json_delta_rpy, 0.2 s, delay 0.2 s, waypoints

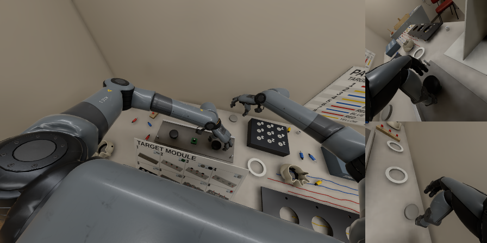R 658 -169 103, 0 0 -100, 62 78 0, 70, tips 16 3 124, 27 90 124, 6 90 125, -13 40 67. L 419 -86 63, 0 1 -100, 24 97 1, 70, tips 17 -3 124, 27 -89 125, 6 -90 125, -13 -40 66. Base. Head 17 57. Camera 117 20 688, 52 16 -84, 29 -96 0

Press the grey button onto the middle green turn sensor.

{"right": {"position": {"x": -0.7, "y": 0.3, "z": -0.2}, "thumb": {"thumb_x": 0.1, "thumb_y": -0.2, "thumb_z": 0.0}, "index": {"index_x": 0.2, "index_y": 0.2, "index_z": 0.0}, "middle": {"middle_x": 0.0, "middle_y": 0.2, "middle_z": 0.0}, "ring": {"ring_x": -0.1, "ring_y": 0.0, "ring_z": 0.1}}, "left": {"position": {"x": 2.1, "y": 40.9, "z": 45.0}, "rotation": {"roll": -0.8, "pitch": -0.1, "yaw": 0.1}, "grip": 0.72, "thumb": {"thumb_x": 0.1, "thumb_y": -0.5, "thumb_z": 0.0}, "index": {"index_x": 0.0, "index_y": -0.4, "index_z": -0.1}, "middle": {"middle_x": 0.0, "middle_y": -0.2, "middle_z": 0.0}, "ring": {"ring_x": -0.2, "ring_y": 0.0, "ring_z": -0.4}}, "base": {"forward": 0.1, "left": 0.0, "turn_left": 0.0}, "head": {"pan": -0.6, "tilt": -0.2}}
